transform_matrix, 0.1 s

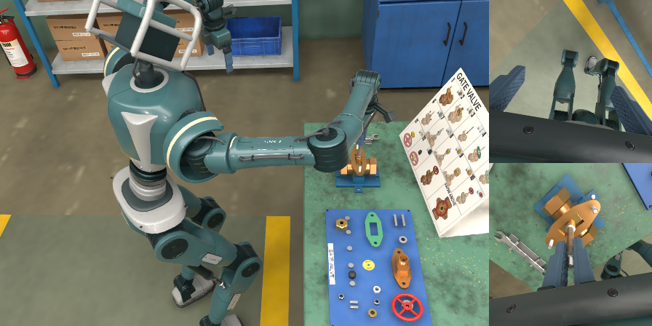R 520 -290 156, 0 0 -100, -90 -44 0, 9. L 314 161 287, 0 0 -100, 0 -100 0, 110. Base. Camera -250 -1054 1196, 31 62 -72, 84 -53 -9
right matrix: 0.444 -0.896 -0.001 0.520 -0.896 -0.444 -0.002 -0.290 0.001 0.002 -1.000 0.156; gripper: 0.009
left matrix: 1.000 0.002 0.001 0.314 0.002 -1.000 0.001 0.161 0.001 -0.001 -1.000 0.287; gripper: 0.110
base: 0.000 0.000 0.000

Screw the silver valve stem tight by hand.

right matrix: -0.011 -1.000 -0.002 0.520 -1.000 0.011 -0.001 -0.290 0.001 0.002 -1.000 0.156; gripper: 0.000
